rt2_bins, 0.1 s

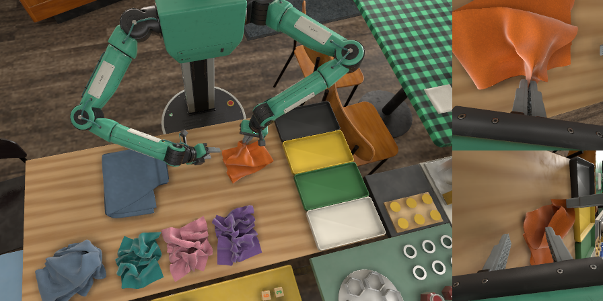R 506 -55 54, -14 76 -64, 1 64 77, 56. L 481 103 64, 0 -26 -97, -30 -92 25, 3. Base. Camera 1034 -170 1293, -39 13 -91, 25 97 3

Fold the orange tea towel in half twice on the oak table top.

0 128 128 128 128 128 128 126 125 127 127 134 128 128 247 128 128 128
